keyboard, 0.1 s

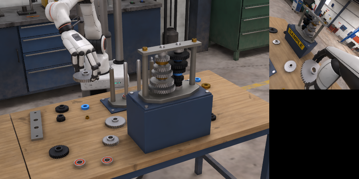R -231 597 1455, 0 100 -1, 72 -1 -69, 100, tips 21 6 177, 33 127 179, 9 128 178, -15 61 79, -32 60 72. Base. Camera 1676, -1 43 91, 100 2 0

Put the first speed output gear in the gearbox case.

> d11 r2 w16 q1 x15
